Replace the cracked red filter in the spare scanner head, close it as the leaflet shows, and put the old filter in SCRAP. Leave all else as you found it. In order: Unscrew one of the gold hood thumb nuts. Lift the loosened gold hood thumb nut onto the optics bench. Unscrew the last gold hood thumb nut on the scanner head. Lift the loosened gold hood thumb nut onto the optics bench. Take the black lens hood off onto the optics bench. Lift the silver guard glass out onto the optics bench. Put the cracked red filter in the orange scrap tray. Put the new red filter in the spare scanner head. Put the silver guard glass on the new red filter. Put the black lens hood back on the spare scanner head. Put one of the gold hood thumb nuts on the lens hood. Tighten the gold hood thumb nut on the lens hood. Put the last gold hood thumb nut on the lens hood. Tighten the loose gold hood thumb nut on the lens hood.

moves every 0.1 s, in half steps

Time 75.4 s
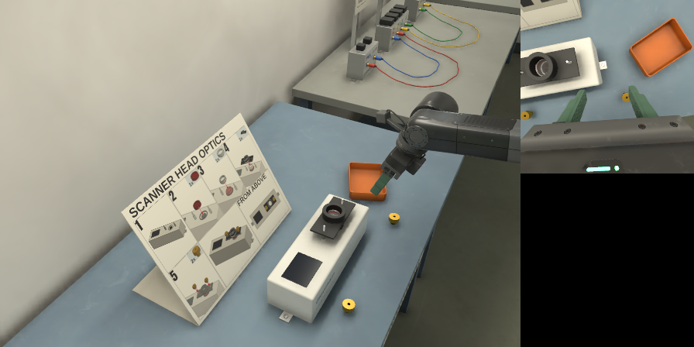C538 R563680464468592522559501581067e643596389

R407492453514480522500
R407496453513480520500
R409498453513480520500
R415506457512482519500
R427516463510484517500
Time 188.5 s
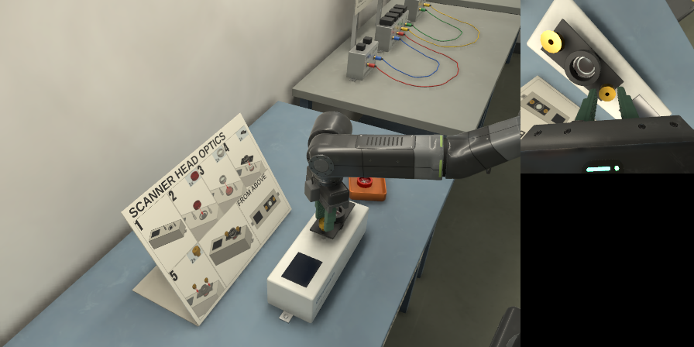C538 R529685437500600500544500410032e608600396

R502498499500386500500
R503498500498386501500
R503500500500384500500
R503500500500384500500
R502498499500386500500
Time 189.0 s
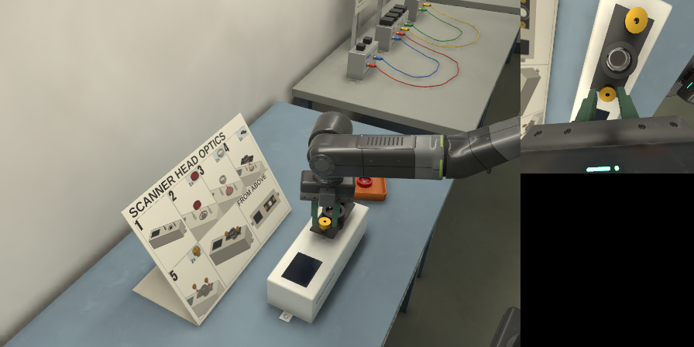C538 R529685437500600500600500499032e608600396

R502498499500386500500
R502498499500384500500
R503498500500384500500
R503498500500386500500
R502498499500386500500
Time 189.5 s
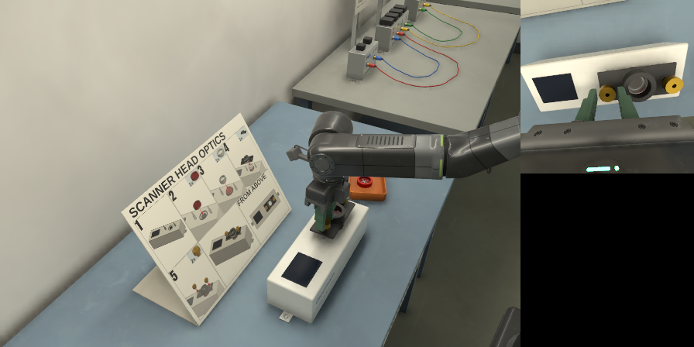C538 R529685437500600500546500589032e608600397

R502498499500384500500
R503500500500384500500
R503500500500386500500
R502498499500386500500
R502498499501384502500
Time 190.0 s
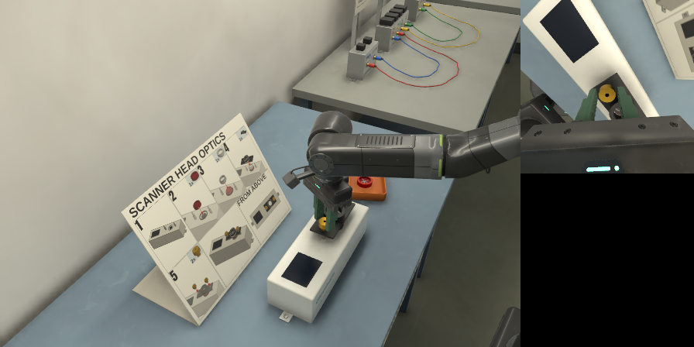C538 R529685437500600500441500581032e608600397

R502498499501384502500
R503498500500386500500
R503498500500386500500
R502500499500384500500
R502498499500384500500
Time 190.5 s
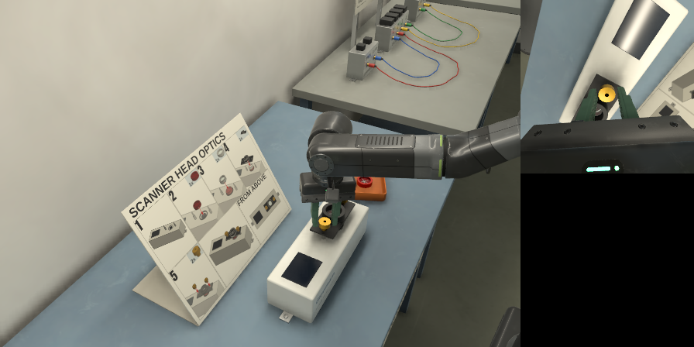C538 R529685437500600500401500484032e608600397

R503498500501386502500
R503498500501386502500
R502498499500394500468
R502498499500434500500
R503500500500476500500
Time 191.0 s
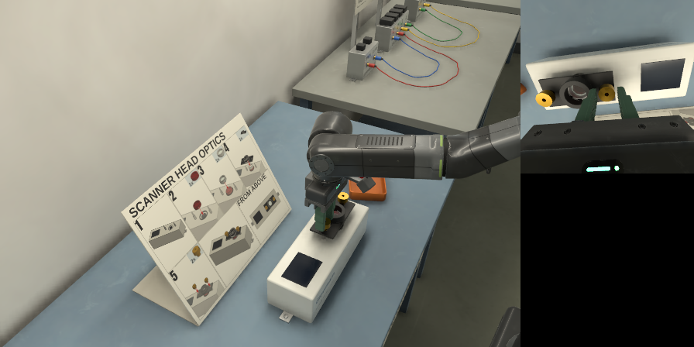C538 R529685437500600500447500415032e608600396

hold
R502498499
hold
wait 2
R502498499500550500500
R502498499500600500500
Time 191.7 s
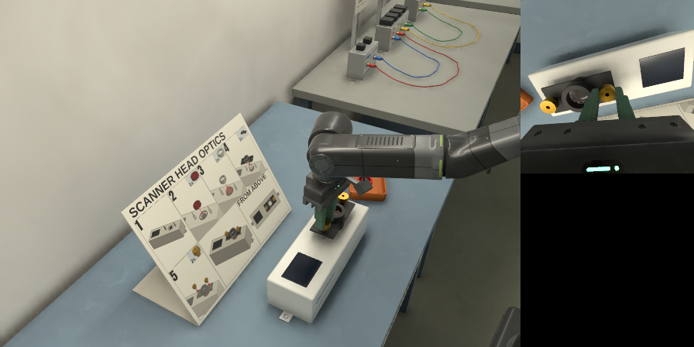C538 R529685438500600500427500432025e608600397

R502498499500614500500
R502498499500614500500
R502498499500614500500
R502498499500616500500
R502498499500616500500
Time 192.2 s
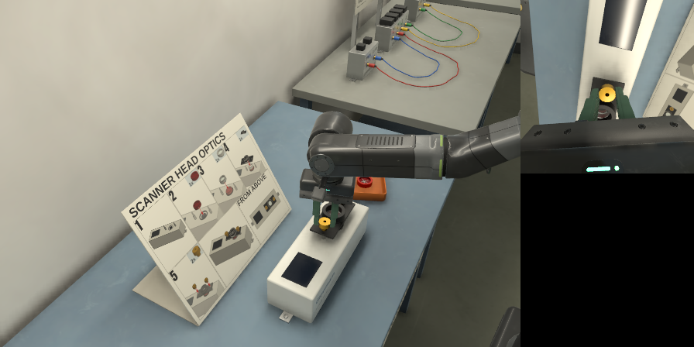C538 R529685438500600500406500535025e608600397

R502498499500614500500
R502498499500614500500
R502498499500616500500
R502498499500616500500
R502498499500616500500
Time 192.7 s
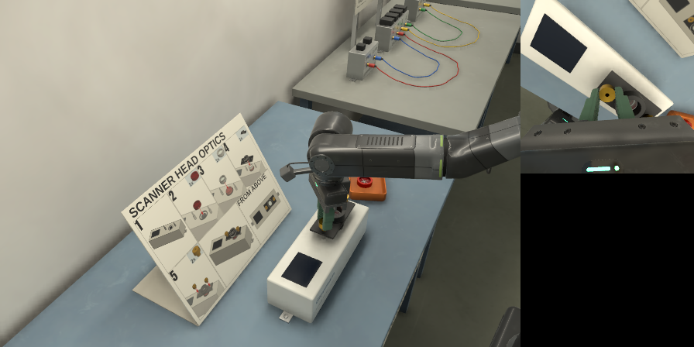C538 R529685437500600500489500599024e608600396

R502498499500614500500
R502498499500614500500
R502498499500616500500
R502498499500616500500
R502498499500614500500
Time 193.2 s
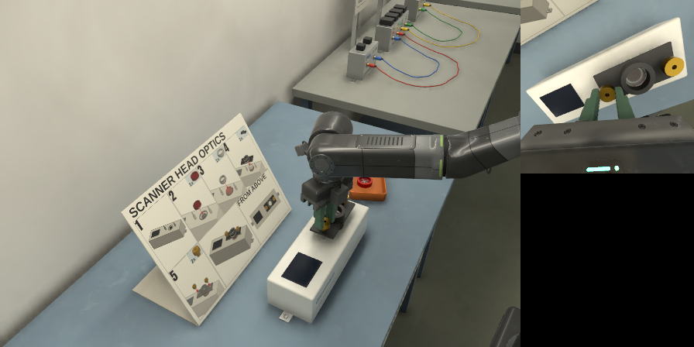C538 R529685437500600500584500554024e608600397

R502498499500614500500
R502498499500616500500
R502496499500616500500
R502496499500614500500
R502496499500614500500
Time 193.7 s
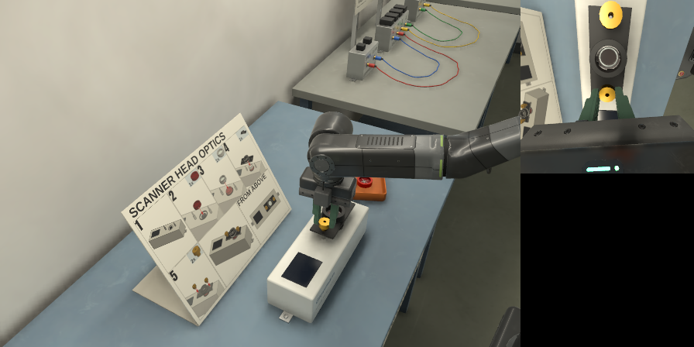C538 R529685437500600500586500450024e608600397

R502496499500616500500
R502496499500616500500
R500496500500616500500
R500496500500606500510
R500496500500566500508
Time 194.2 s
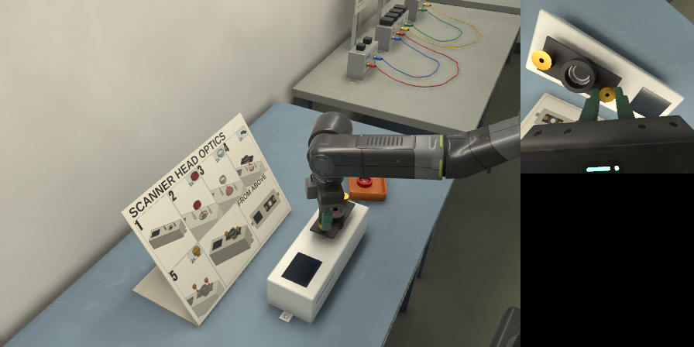C538 R529685437500600500501500400024e608600397

hold
hold
R502498499500492500500
R503500498500452500500
R503500500500408500500
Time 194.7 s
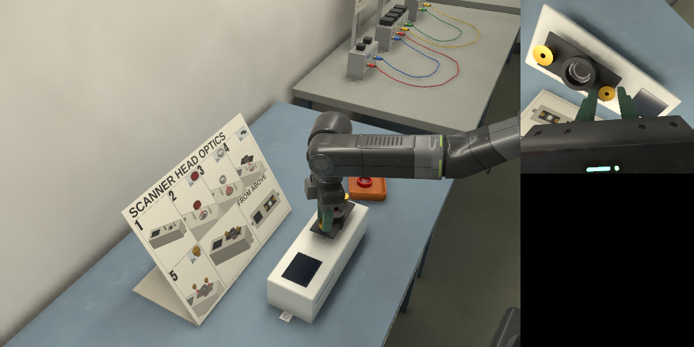C538 R529685437500600500523500403032e608600397

R503498500500388500500
R503498500500384500500
R502498499500384500500
R502498499500386500500
R502500499500386500500
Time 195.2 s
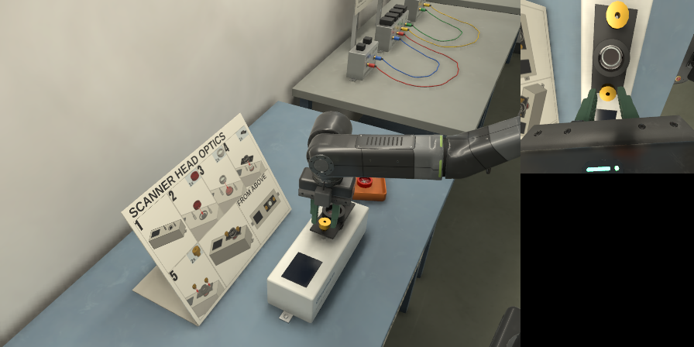C538 R529685437500600500597500476032e608600396

R503500500500384500500
R503498500500384500500
R503498500500386500500
R502498499500386500500
R502498499500384500500
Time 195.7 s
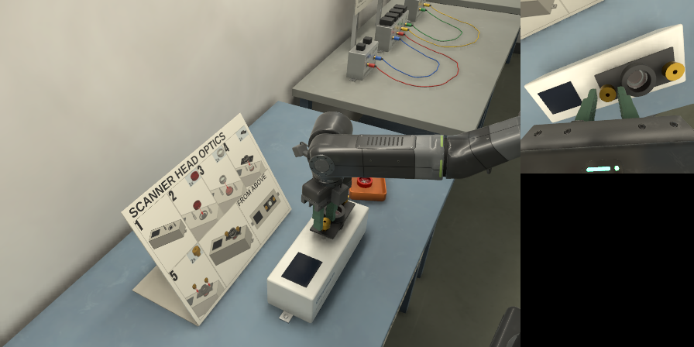C538 R529685437500600500565500576032e608600396

R502498499500384500500
R503498500500386500500
R503498500500386500500
R502498499500384500500
R502498499500384500500
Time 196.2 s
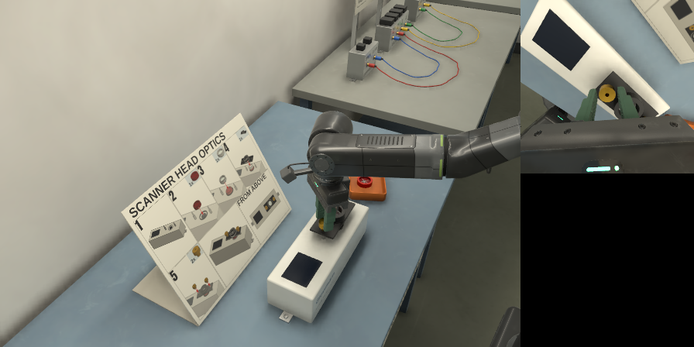C538 R529685437500600500460500592032e608600397

R503498500500386500500
R503500500500386500500
R502500499500384500500
R502498499501384502500
R503498500501386502500
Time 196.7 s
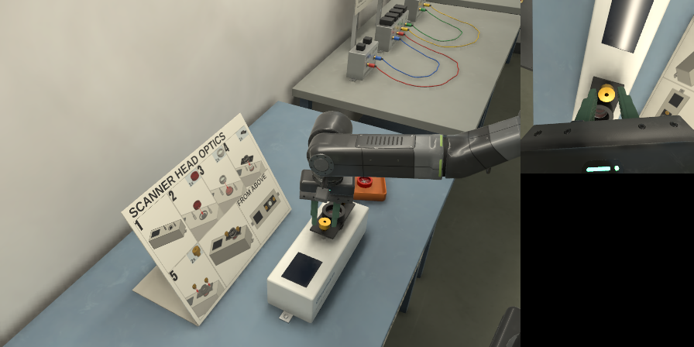C538 R529685437500600500400500506032e608600397

R503498500500386500500
R502498499500384500500
R502498499500384500500
R502498499500394500468
R502500499500434500500
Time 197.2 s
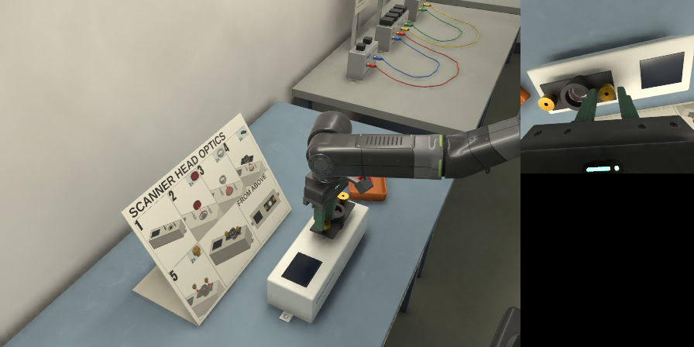C538 R529685437500600500443500418032e608600397

R503500500
hold
hold
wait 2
R502498499501548502500
R502498499501598502500
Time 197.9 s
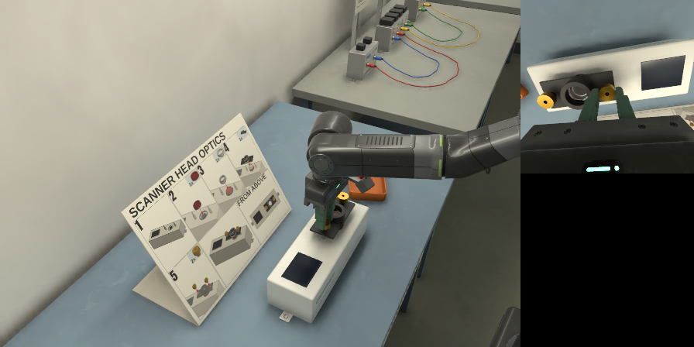C538 R529685438500600500435500424026e608600397

R502498499500614500500
R502498499500614500500
R502498499500614500500
R502498499500616500500
R500498497500616500500
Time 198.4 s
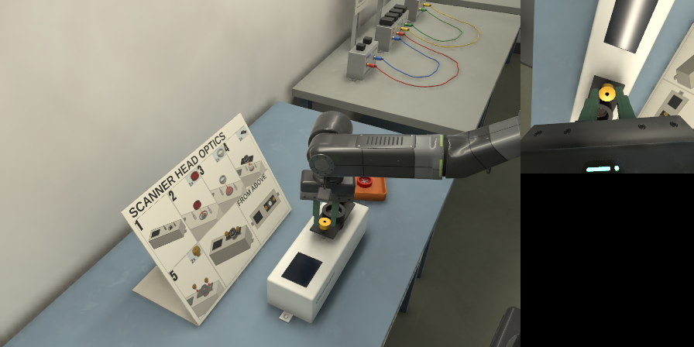C538 R529685438500600500403500524026e608600397

R500498497500614500500
R500498497500614500500
R499498498500616503500
R500498500500616503500
R503498500500616500500
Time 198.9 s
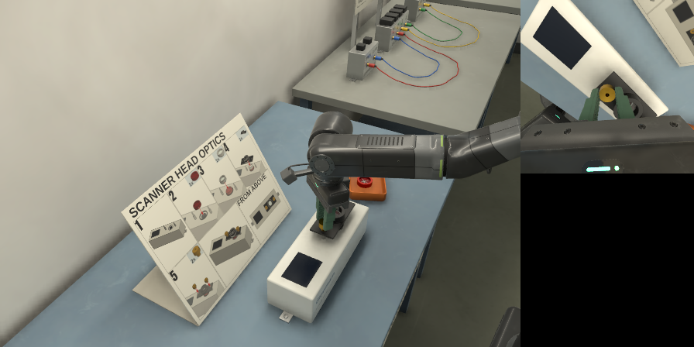C538 R529685437500600500478500598024e608600396

R502498499500614500500
R502498499500614500500
R502498499500616500500
R502498499500616500500
R502498499500614500500
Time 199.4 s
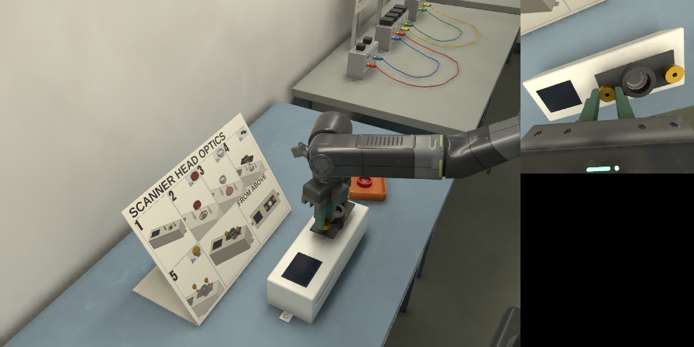C538 R529685438500600500577500563024e608600397

R502498499500614500500
R502498499500616500500
R500498497500616500500
R500498497500616500500
R500498497500614500500
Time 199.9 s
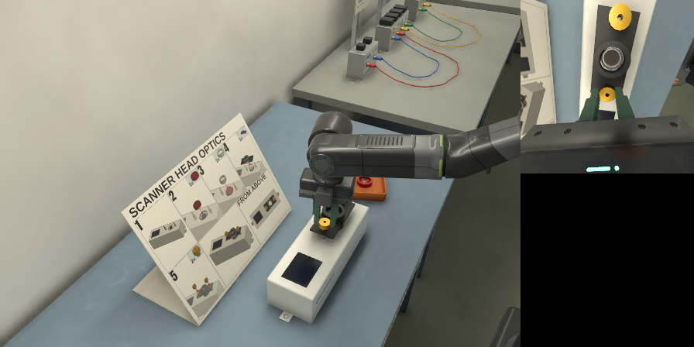C538 R529685438500600500591500459024e608600397

R500498497501614502500
R499498498501616502500
R499498498500616503500
R499498498500606503510
R499498498501566502508
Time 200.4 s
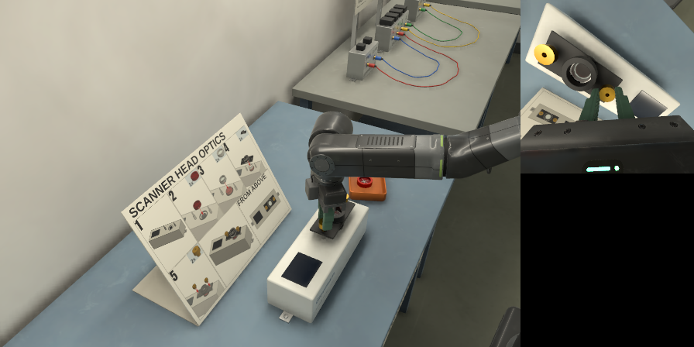C538 R529685437500600500507500400024e608600397

hold
hold
R500498500500500500500
hold
R503498500500492500500
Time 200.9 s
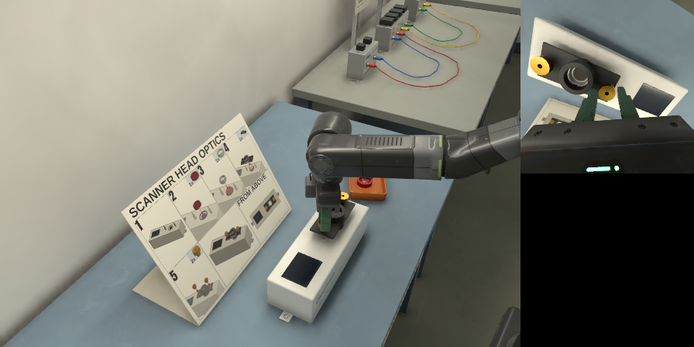C538 R529685437500600500497500400032e608600397

R503498500498450501500
R503498500498406501500
R502498499500388500500
R502498499501386502500
R502500499500386500500
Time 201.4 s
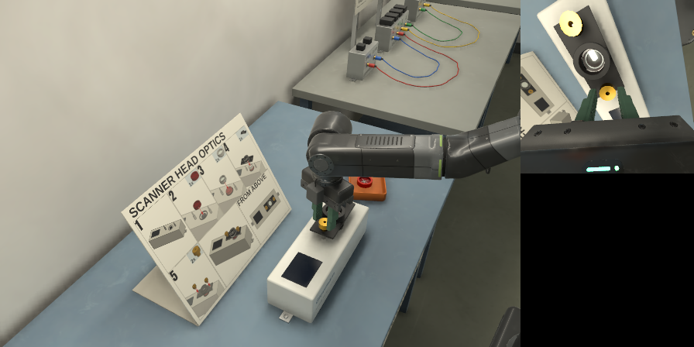C538 R529685437500600500570500429032e608600397

R504500499500384500500
R502498499500384500500
R503498500500386500500
R503498500500386500500
R503498500500384500500
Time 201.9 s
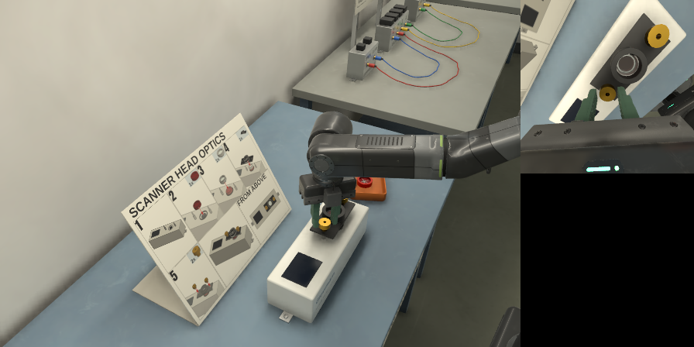C538 R529685438500600500595500531032e608600397

R502498499500384500500
R502498499500386500500
R502498499500386500500
R502498499500384500500
R503500500500384500500
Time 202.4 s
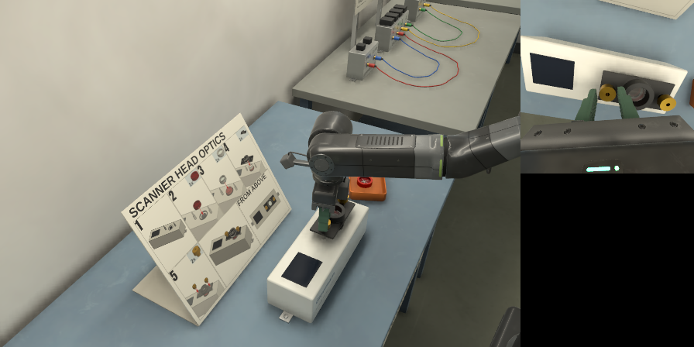C538 R529685437500600500515500599032e608600396

R503500500500386500500
R502498499500386500500
R502498499500384500500
R503498500500384500500
R503498500500386500500
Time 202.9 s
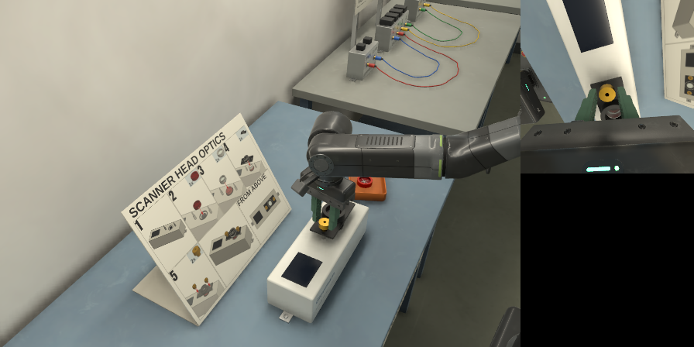C538 R529685437500600500418500557032e608600397

R502498499501386502500
R502500499501386502500
R503498500500384500500
R503498500500384500500
R502498499500386500500
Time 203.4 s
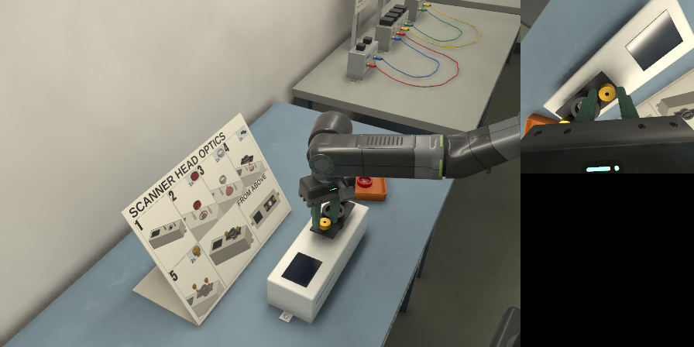C538 R529685438500600500412500452032e608600396

R502498499500394500468
R502498499500434500500
R503500500500478500500
hold
hold
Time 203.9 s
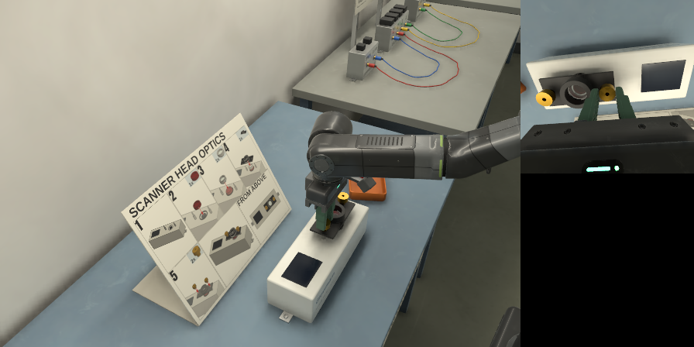C538 R529685438500600500447500415026e608600396

R502498499
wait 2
R502498499500548500500
R502498499500598500500
R502498499500614500500
R502498499501614502500
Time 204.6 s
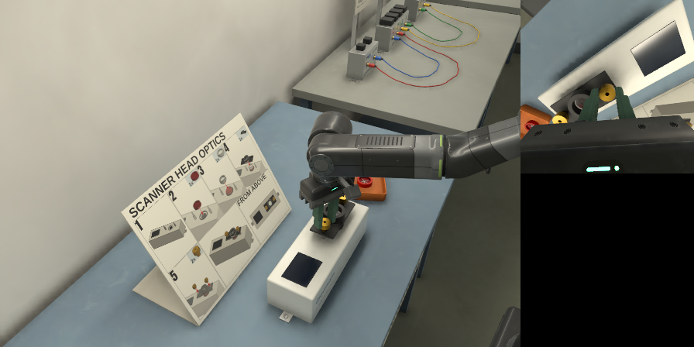C538 R529685438500600500409500459026e608600397

R502498499501614502500
R502498499500616500500
R502498499498616501500
R502498499498614501500
R502498499500614500500
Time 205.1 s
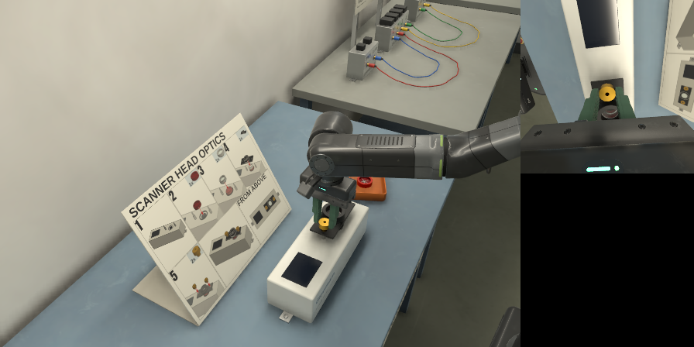C538 R529685438500600500422500563026e608600397

R500498500500616500500
R500498500500616500500
R500498500500616500500
R500498500501614502500
R500498500501614502500
